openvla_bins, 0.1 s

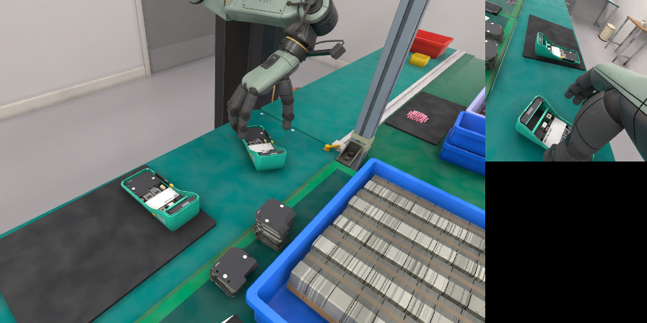R 51 -81 708, 0 86 51, -93 18 -32, 95, tips 20 1 149, 27 115 151, 5 113 150, -16 115 145. Camera 460, 7 -77 -64

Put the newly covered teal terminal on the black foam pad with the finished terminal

128 128 128 128 128 128 214 128 128 128 128 128 128 128 128 128 128 128 128
